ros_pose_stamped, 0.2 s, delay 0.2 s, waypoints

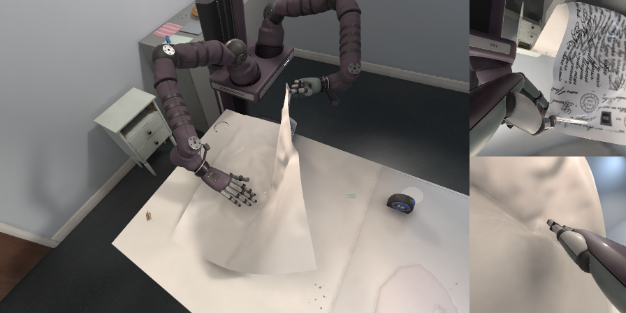R 331 -719 928, 21 2 -98, 98 7 21, 27, tips 61 118 84, 26 152 117, 4 168 119, -18 156 116, -36 124 108. L 383 -296 1118, -33 -83 45, 82 -2 57, 0, tips 12 -34 140, 16 -42 141, 7 -38 65, -9 -36 58, -23 -35 52. Camera 664 -994 1754, -40 42 -81, 83 54 -13
right_pose: {position: {x: 0.3309, y: -0.7189, z: 0.9275}, orientation: {x: 0.677, y: 0.729, z: 0.077, w: 0.070}}
right_gripper: {position: 0.0272}
right_thumb: {thumb_x: 0.0608, thumb_y: 0.1178, thumb_z: 0.0842}
right_index: {index_x: 0.0259, index_y: 0.1523, index_z: 0.1171}
right_middle: {middle_x: 0.0039, middle_y: 0.1678, middle_z: 0.1192}
right_ring: {ring_x: -0.0175, ring_y: 0.1558, ring_z: 0.1162}
right_little: {little_x: -0.0358, little_y: 0.1244, little_z: 0.1081}
left_pose: {position: {x: 0.3825, y: -0.2962, z: 1.1175}, orientation: {x: 0.507, y: 0.127, z: -0.501, w: 0.690}}
left_gripper: {position: 0.0000}
left_thumb: {thumb_x: 0.0121, thumb_y: -0.0341, thumb_z: 0.1402}
left_index: {index_x: 0.0161, index_y: -0.0422, index_z: 0.1411}
left_middle: {middle_x: 0.0069, middle_y: -0.0378, middle_z: 0.0653}
left_ring: {ring_x: -0.0090, ring_y: -0.0362, ring_z: 0.0577}
left_little: {little_x: -0.0233, little_y: -0.0352, little_z: 0.0518}

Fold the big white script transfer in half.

right_pose: {position: {x: 0.3438, y: -0.7228, z: 0.8711}, orientation: {x: 0.685, y: 0.721, z: 0.076, w: 0.072}}
right_gripper: {position: 0.0278}
right_thumb: {thumb_x: 0.0608, thumb_y: 0.1181, thumb_z: 0.0844}
right_index: {index_x: 0.0256, index_y: 0.1532, index_z: 0.1164}
right_middle: {middle_x: 0.0039, middle_y: 0.1677, middle_z: 0.1193}
right_ring: {ring_x: -0.0177, ring_y: 0.1561, ring_z: 0.1163}
right_little: {little_x: -0.0359, little_y: 0.1259, little_z: 0.1066}
left_pose: {position: {x: 0.3820, y: -0.2960, z: 1.1174}, orientation: {x: 0.503, y: 0.127, z: -0.502, w: 0.692}}
left_thumb: {thumb_x: 0.0160, thumb_y: -0.0454, thumb_z: 0.1364}
left_index: {index_x: 0.0173, index_y: -0.0329, index_z: 0.1360}
left_middle: {middle_x: 0.0068, middle_y: -0.0379, middle_z: 0.0653}
left_ring: {ring_x: -0.0090, ring_y: -0.0363, ring_z: 0.0577}
left_little: {little_x: -0.0233, little_y: -0.0350, little_z: 0.0525}
